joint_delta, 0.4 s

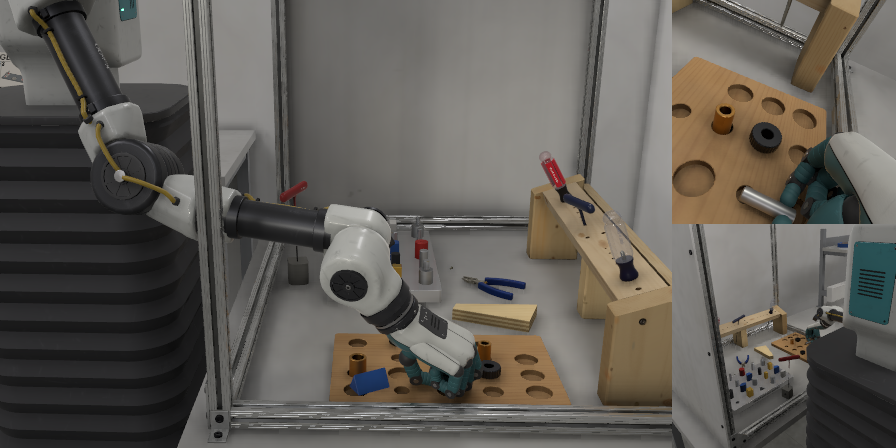R joints 22 19 61 34 -48 -4, 551 -364 793, 3 24 -97, 99 -14 0, 1, tips 18 34 106, 19 56 107, 7 44 70, -10 40 62, -21 39 56. Torso joints 439. Base. Camera 463 -1255 1315, -5 95 -32, 100 5 -1

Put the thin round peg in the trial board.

R497501509499495505499t500503498i501497498m500500496r500500496l500501498 B500500500
